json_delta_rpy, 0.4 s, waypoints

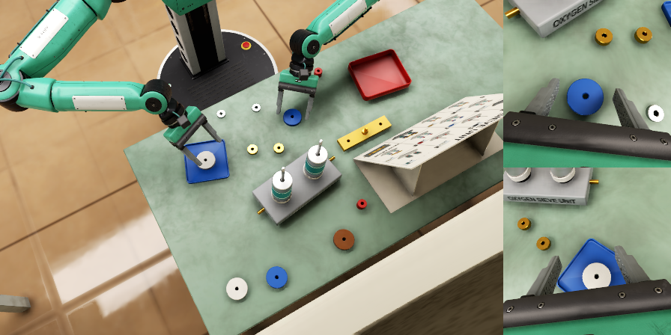R 558 -257 102, 62 26 -74, 38 -92 0, 78. L 557 33 36, 48 -47 -74, -70 -72 -1, 78. Base. Camera 1042 -342 1155, -33 15 -93, 51 86 -5

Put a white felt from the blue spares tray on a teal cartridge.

{"right": {"position": {"x": -14.3, "y": -13.0, "z": -80.9}, "rotation": {"roll": 0.1, "pitch": 0.0, "yaw": 0.9}}, "left": {"position": {"x": 0.2, "y": 0.3, "z": -0.2}}, "base": {"forward": 0.1, "left": 0.0, "turn_left": 0.0}}
